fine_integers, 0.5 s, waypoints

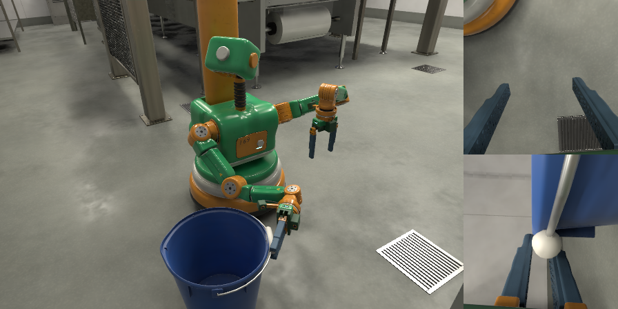R 549 -192 255, 64 -77 -3, 1 5 -100, 18. L 277 208 288, 0 0 -100, 0 100 0, 80. Camera 1009 -536 893, -76 39 -52, 48 88 -4
54902,-19215,25532,-6258,18517,-17654,1817,27707,20774,28838,10,-31387,-17,8000

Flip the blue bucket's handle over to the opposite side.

54582,-19924,29577,-4155,19404,-15191,1469,27703,20781,28842,13,-31401,-32,8000
